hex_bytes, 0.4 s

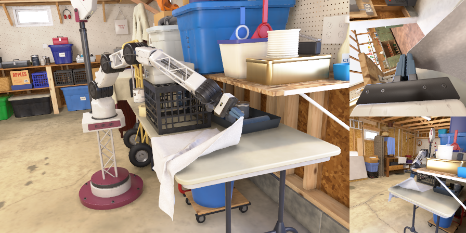R 259 329 1140, 64 47 -61, -45 87 19, 2. Camera 1270, -2 27 96, 100 6 0

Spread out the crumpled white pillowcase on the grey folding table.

800800800800800800F15
